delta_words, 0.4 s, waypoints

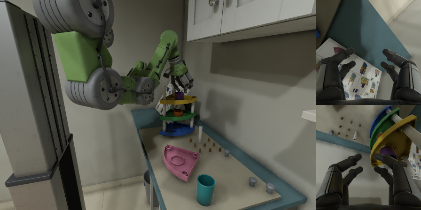R 137 158 815, 35 90 28, -62 0 79, 29, tips 18 -23 146, 18 22 147, -18 22 147, -18 -22 146. L -90 310 1129, 11 98 17, -84 0 55, 66, tips 18 41 147, 18 -41 147, -18 -41 147, -18 41 147. Base. Camera 478, 0 29 96, 100 0 0

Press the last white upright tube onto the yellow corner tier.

R right 96 down 125 near 22 tipaway 7 cw 3 tipright 10 open 1i500500500m500500500r500499500 L left 1 away 1t500500500i500500500m500500500r500500500 B500500500
